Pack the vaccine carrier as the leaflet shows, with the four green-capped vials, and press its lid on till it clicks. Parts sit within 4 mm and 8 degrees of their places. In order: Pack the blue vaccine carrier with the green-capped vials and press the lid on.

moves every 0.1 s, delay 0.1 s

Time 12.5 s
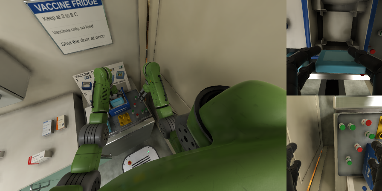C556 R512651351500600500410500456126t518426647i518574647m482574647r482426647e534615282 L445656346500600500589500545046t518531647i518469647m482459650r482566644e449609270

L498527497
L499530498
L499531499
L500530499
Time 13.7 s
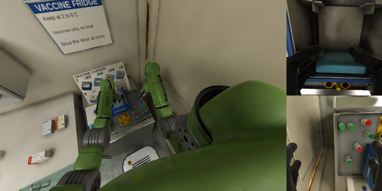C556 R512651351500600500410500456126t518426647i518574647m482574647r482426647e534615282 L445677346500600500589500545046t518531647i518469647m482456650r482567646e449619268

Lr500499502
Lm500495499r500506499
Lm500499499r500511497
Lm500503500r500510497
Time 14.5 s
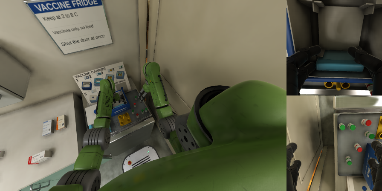C556 R512651351500600500410500456126t518426647i518574647m482574647r482426647e534615282 L445677346500600500589500545046t518531647i518469647m482458650r482575645e449619268

Lm500498500
L500498499m500495500
L500488499m500493499
L498477497500499500500m500497498
L493474491500493500500r500500501
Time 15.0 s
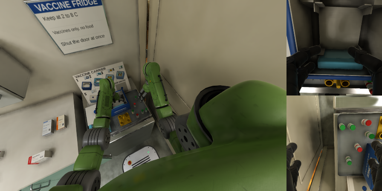C556 R512651351500600500410500456126t518426647i518574647m482574647r482426647e534615282 L444674346500600500589500545046t518531647i518469647m482454650r482574645e449618268

L485478481500486500500m500501498
L474487468499475500500
L464495457499466499500m500500499
L458501450499461500500
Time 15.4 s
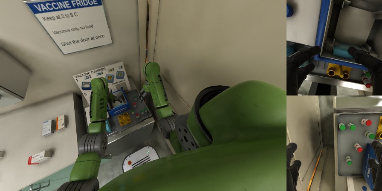C556 R512651351500600500410500456126t518426647i518574647m482574647r482426647e534615282 L437667336500600501574500567046t518531647i518469647m482454647r482574646e447618262

L456504448499459500500
L456508448499458500500
L457511448499458500500
L458512449498459500500
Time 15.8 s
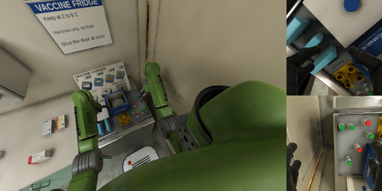C556 R512650351500600500410500456126t518426647i518574647m482574647r482426647e534615283 L419669316500600501524499597046t518531647i518469647m482454647r482574646e444625246

L459512451498460500500
L464511456499465501500
L470509463499471501500
L478506473499479500500
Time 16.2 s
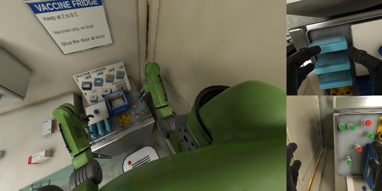C556 R512650351500600500410500456126t518426647i518574647m482574647r482426647e534615283 L402674295500600501467499594046t518531647i518469647m482454647r482574646e444630233

L486504483499486500500
L493502491499493501500
hold
hold
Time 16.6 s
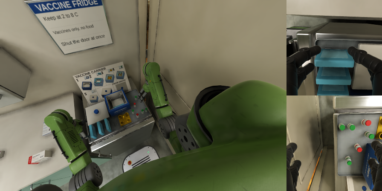C556 R512650351500600500410500456126t518426647i518574647m482574647r482426647e534615283 L398675290500600500455500589046t518531647i518469647m482454647r482574646e444631231

hold
L506504502t500515500i500485499r500472500
L509507505500501500500t500521500i500480499m500494499r500478500
L507505504t500523500i500476500m500488500r500489500
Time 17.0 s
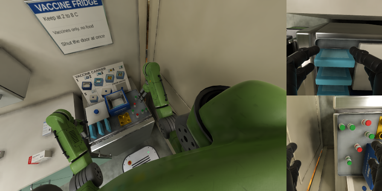C556 R512650351500600500410500456126t518426647i518574647m482574647r482426647e534615283 L399676291500600500455500589060t518539647i518462647m482454647r482560648e444631231

L503502501t500520500i500479500m500484500r500509500
L501507499t500514500i500485500m500487500r500511500
L501513499
L501514500
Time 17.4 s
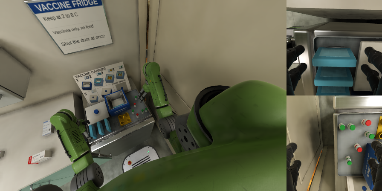C556 R512650351500600500410500456126t518426647i518574647m482574647r482426647e534615283 L400680292500600500456500590111t518564647i518437647m482437647r482563647e444633231

L501511500
hold
L500501499
hold
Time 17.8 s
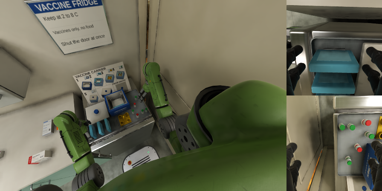C556 R512650351500600500410500456126t518426647i518574647m482574647r482426647e534615283 L400683292500600500456500590112t518565647i518436647m482437647r482563647e445634230

hold
Lt500491500i500508500m500508500r500492500
Lt500478502i500521502m500513501r500485501
Lt500475502i500521502m500513501r500486501
Lt500478500i500521501m500512500r500487500
Lt500485498i500515499m500513500r500485500
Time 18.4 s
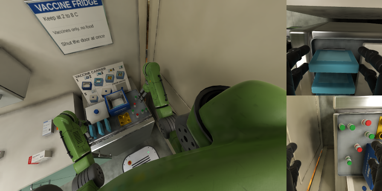C556 R512650351500600500410500456126t518426647i518574647m482574647r482426647e534615283 L400683292500600500456500590077t518545649i518452648m482445647r482554647e445634230

Li500511498m500514500r500483500
Lt500497499r500484500
hold
hold
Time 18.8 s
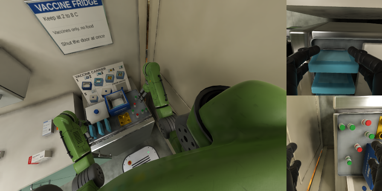C556 R512650351500600500410500456126t518426647i518574647m482574647r482426647e534615283 L400683292500600500456500590047t518531647i518468647m482446647r482553647e445634230

L501489499
L501476500
L503461503
L507452508
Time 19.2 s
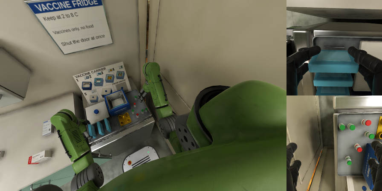C556 R512650351500600500410500456126t518426647i518574647m482574647r482426647e534615283 L401677292500600500456500590047t518531647i518468647m482446647r482553647e444633231

L515450519
L524456530
L531469540
L535482546
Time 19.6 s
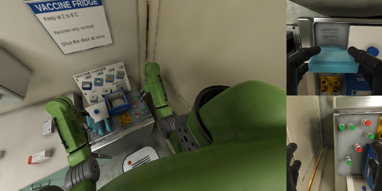C556 R512650351500600500410500456126t518426647i518574647m482574647r482426647e534615283 L408658302500600500456500590047t518531647i518468647m482445647r482553647e442623237

L537492548
L538497548
L538499548
L538499548
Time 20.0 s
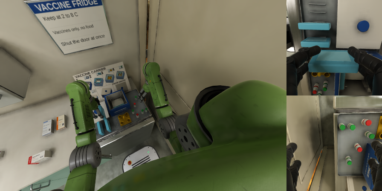C556 R512651351500600500410500456126t518426647i518574647m482574647r482426647e534615282 L423655322500600499456501590047t518531647i518468647m482445647r482553647e443619251

L537499549
L537499548
L537498547
L535498546
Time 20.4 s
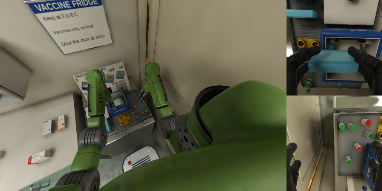C556 R512650351500600500410500456126t518426647i518574647m482574647r482426647e534615282 L439655343500600498456501590047t518531647i518468647m482445647r482553647e446617269

L530498540
L524499532
L517499521
L511499513
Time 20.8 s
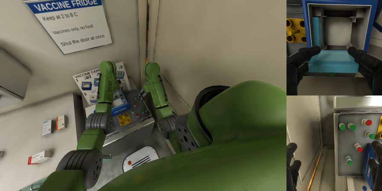C556 R512651351500600500410500456126t518426647i518574647m482574647r482426647e534615282 L451655359499600498456501590047t518531647i518468647m482445647r482553647e451610283

L504499505
hold
L499499499
hold
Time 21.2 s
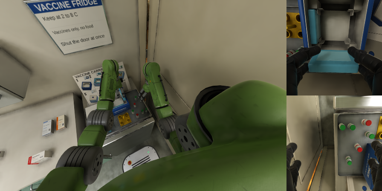C556 R512650351500600500410500456126t518426647i518574647m482574647r482426647e534615282 L453655362500600500456500590047t518531647i518468647m482445647r482553647e452608286

hold
L499510498
L498521498
L498529498
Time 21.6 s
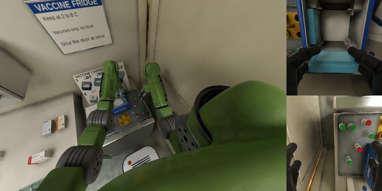C556 R512651351500600500410500456126t518426647i518574647m482574647r482426647e534615282 L453658362500600500456500590047t518531647i518468647m482445647r482553647e452609286

L499530499
L499532498
L499530498
L500525498
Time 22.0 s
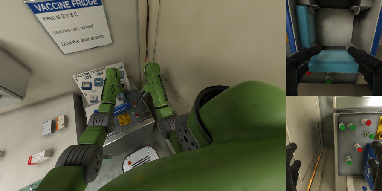C556 R512651351500600500410500456126t518426647i518574647m482574647r482426647e534615282 L452671362500600499456501590047t518531647i518468647m482445647r482553647e452613285

L500517499
L500508498
hold
L499499498
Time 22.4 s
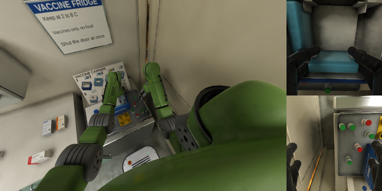C556 R512651351500600500410500456126t518426647i518574647m482574647r482426647e534615282 L452678362500600500456500590047t518531647i518468647m482445647r482553647e452614285

hold
Lm500494500r500504500
Lm500491500r500507500
Lm500490500r500510500
Lm500494499r500506499
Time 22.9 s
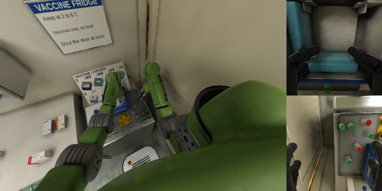C556 R512651351500600500410500456126t518426647i518574647m482574647r482426647e534615282 L452678362500600500456500590047t518531647i518468647m482439647r482557647e452614285

Lm500500499r500500499
Lm500503500r500496499
Lm500503500r500496500
Lr500498500
Lr500500501
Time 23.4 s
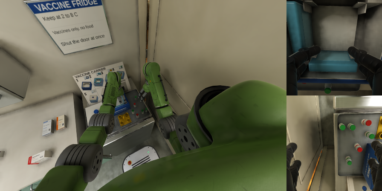C556 R512651351500600500410500456126t518426647i518574647m482574647r482426647e534615282 L452678362500600500456500590047t518531647i518468647m482439647r482557647e452614285

Lr500501500
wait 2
L500489498
L499479498
L496473493
L491475485
